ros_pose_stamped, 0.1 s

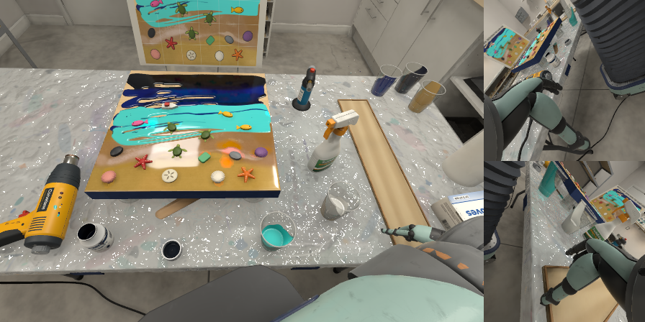R 79 -494 21, 11 6 -99, 89 44 13, 59, tips 13 -10 103, 13 88 104, 5 36 62. L 269 518 101, -7 -3 -100, -41 91 0, 81, tips 13 16 100, 18 -95 101, 3 -95 102. Base. Head -25 50. Camera 115 -31 611, 49 -27 -83, -42 -91 5
right_pose: {position: {x: 0.0790, y: -0.4943, z: 0.0205}, orientation: {x: 0.526, y: 0.848, z: 0.055, w: 0.033}}
right_gripper: {position: 0.0592}
right_thumb: {thumb_x: 0.0128, thumb_y: -0.0099, thumb_z: 0.1028}
right_index: {index_x: 0.0130, index_y: 0.0878, index_z: 0.1043}
right_middle: {middle_x: 0.0054, middle_y: 0.0362, middle_z: 0.0624}
left_pose: {position: {x: 0.2693, y: 0.5179, z: 0.1009}, orientation: {x: 0.210, y: -0.977, z: 0.008, w: 0.036}}
left_gripper: {position: 0.0806}
left_thumb: {thumb_x: 0.0131, thumb_y: 0.0162, thumb_z: 0.1001}
left_index: {index_x: 0.0177, index_y: -0.0951, index_z: 0.1010}
left_middle: {middle_x: 0.0034, middle_y: -0.0951, middle_z: 0.1025}
base: {forward: 0.0000, left: 0.0000, turn_left: 0.000}
head: {pan: -0.435, tilt: 0.874}

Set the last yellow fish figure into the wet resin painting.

right_pose: {position: {x: 0.0916, y: -0.4996, z: 0.0207}, orientation: {x: 0.526, y: 0.848, z: 0.055, w: 0.034}}
right_gripper: {position: 0.0563}
right_thumb: {thumb_x: 0.0123, thumb_y: -0.0063, thumb_z: 0.1028}
right_index: {index_x: 0.0131, index_y: 0.0893, index_z: 0.1034}
right_middle: {middle_x: 0.0055, middle_y: 0.0362, middle_z: 0.0625}
left_pose: {position: {x: 0.2694, y: 0.5179, z: 0.1010}, orientation: {x: 0.210, y: -0.977, z: 0.008, w: 0.036}}
left_thumb: {thumb_x: 0.0128, thumb_y: 0.0167, thumb_z: 0.0998}
left_index: {index_x: 0.0181, index_y: -0.0950, index_z: 0.1014}
head: {pan: -0.432, tilt: 0.873}
